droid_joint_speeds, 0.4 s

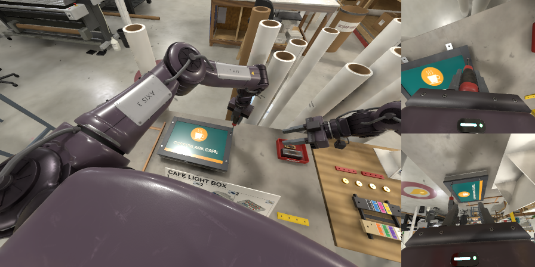R joints 81 58 -86 86 -65 36 30, 516 -186 1176, -6 71 -71, -100 -8 1, 47. L joints 95 -5 -127 48 -63 28 -44, 602 26 1080, 0 0 -100, -21 -98 0, 29. Torso joints 948. Base. Head 23 57. Camera 120 25 1645, 50 21 -84, 39 -92 0

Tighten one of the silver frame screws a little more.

[-0.01, 0.00, -0.01, 0.00, 0.02, -0.01, 0.00, 0.58, 0.06, 0.00, -0.15, 0.10, 0.17, 0.09, -0.80, 1.00, 0.008, 0.000, 0.000, 0.000, 0.00, 0.00]
